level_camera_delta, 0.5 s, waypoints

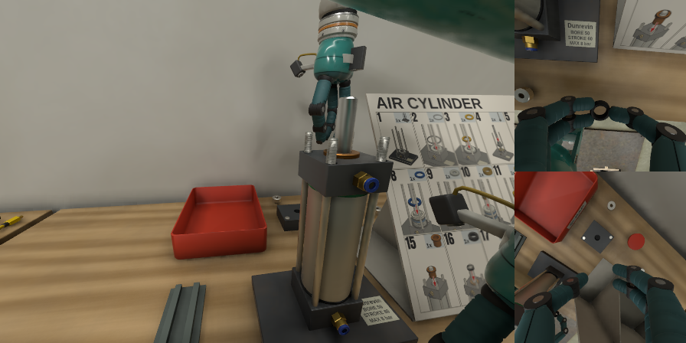R 129 40 369, 0 100 0, 65 -1 76, 34, tips 0 -26 145, 12 25 147, -12 25 146. L 184 198 87, 0 100 0, 99 0 17, 17, tips 0 19 130, 12 -15 131, -12 -15 130. Base. Head -9 17. Camera 241, 0 30 96, 100 0 0

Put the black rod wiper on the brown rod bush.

R500500500500500500501t500499501i500500500m500500500 L449313548499500501486t500495498i500505498m500503499 B500500500 E500500
